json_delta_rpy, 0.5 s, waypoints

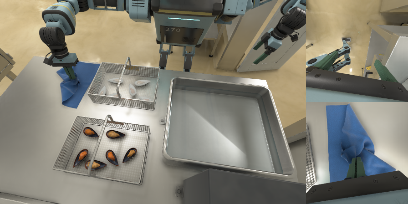R 538 -542 928, 24 4 -97, 18 -98 0, 2. L 265 419 955, -4 -21 -98, 98 -19 0, 110. Camera 987 -37 1514, -52 -9 -85, -15 99 -1

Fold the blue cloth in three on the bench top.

{"right": {"position": {"x": -0.2, "y": -0.3, "z": 18.9}, "rotation": {"roll": 0.1, "pitch": 0.1, "yaw": 0.1}, "grip": 0.05}, "left": {"position": {"x": -0.2, "y": 0.0, "z": 0.0}}}
